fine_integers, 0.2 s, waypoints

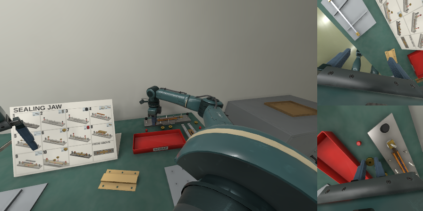R 459 -493 896, -1 -1 -100, 45 -89 0, 24. L 479 43 1088, 0 0 -100, 0 -100 0, 110. Base. Head -51 28. Camera 86 -71 1315, 55 -69 -47, -78 -63 0
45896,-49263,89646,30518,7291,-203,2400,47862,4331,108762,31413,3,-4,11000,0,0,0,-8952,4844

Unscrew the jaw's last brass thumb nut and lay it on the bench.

45560,-49022,86446,31248,3388,-85,1836,47866,4342,108760,31414,4,-1,11000,-8,9,-2,-8944,4841
